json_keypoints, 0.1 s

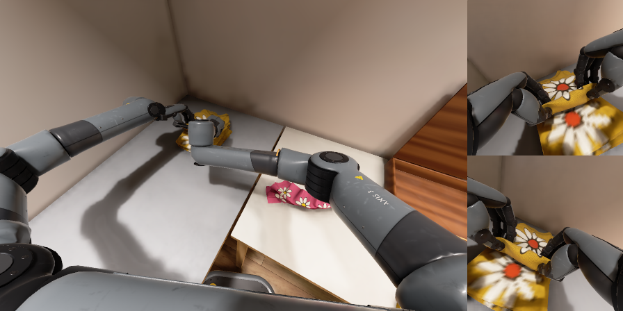R 645 162 860, 28 22 -93, 91 -36 19, 9, tips 17 35 123, 25 59 125, 6 60 124, -13 54 121. L 681 256 864, 7 -36 -93, -92 34 -20, 6, tips 17 -37 122, 25 -59 124, 6 -61 124, -13 -56 121. Base. Camera 126 8 1372, 62 7 -78, 11 -99 0
{"right": {"points": [610.7, 136.1, 971.7, 631.6, 167.2, 856.8, 657.6, 157.0, 862.3], "thumb": [17.1, 34.7, 123.1], "index": [24.6, 59.4, 124.9], "middle": [5.6, 60.0, 124.4], "ring": [-13.2, 54.5, 120.7]}, "left": {"points": [672.0, 299.7, 975.3, 668.5, 260.7, 861.0, 692.9, 251.9, 866.4], "thumb": [17.0, -36.7, 122.3], "index": [24.5, -58.5, 124.0], "middle": [5.6, -60.8, 124.2], "ring": [-13.4, -55.9, 121.3]}, "base": [0.0, 0.0, 0.000]}

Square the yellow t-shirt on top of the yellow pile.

{"right": {"points": [608.8, 137.0, 975.5, 633.5, 166.6, 861.4, 651.8, 159.4, 865.3], "thumb": [17.2, 37.8, 122.2], "index": [24.8, 58.3, 124.2], "middle": [5.6, 58.9, 123.9], "ring": [-13.4, 54.4, 120.7]}, "left": {"points": [670.2, 300.6, 979.0, 669.6, 260.6, 865.4, 688.0, 253.9, 869.5], "thumb": [17.3, -40.2, 121.4], "index": [24.6, -55.6, 123.1], "middle": [5.6, -59.6, 123.8], "ring": [-13.6, -56.4, 121.1]}}
